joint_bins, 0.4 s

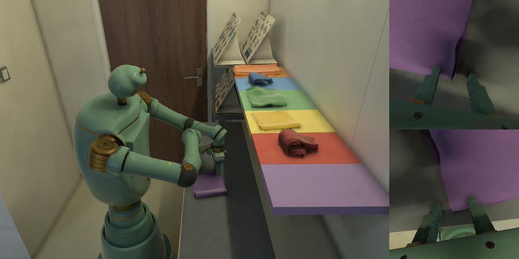R joints 80 0 -91 98 109 -115 123, 367 65 871, 3 -5 -100, 21 -98 5, 42. L joints 59 21 -54 97 107 -137 -57, 481 99 872, -1 -5 -100, -23 97 -5, 42. Torso joints 301. Base. Camera 525 -1073 1767, -11 87 -49, 99 11 -3

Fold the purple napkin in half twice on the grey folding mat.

127 128 128 127 126 129 127 97 126 127 128 127 125 129 126 98 128 128 128 128
